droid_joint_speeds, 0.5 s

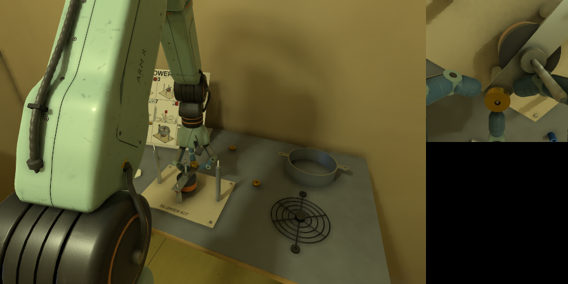R joints -13 27 115 -2 31 -82, 411 99 65, -1 0 -100, -12 99 1, 36, tips 0 -26 133, 23 13 133, -22 13 133. Torso joints 280. Base. Camera -113 -190 526, 78 34 -53, 39 -92 0

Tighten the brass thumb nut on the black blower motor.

[0.00, 0.00, 0.00, 0.00, 0.00, 0.00, 0.91, 0.000, 0.025, 0.000, -0.021, -0.013, 0.000, 0.020, -0.012, 0.000, 0.000, 0.000, 0.000, 0.000]
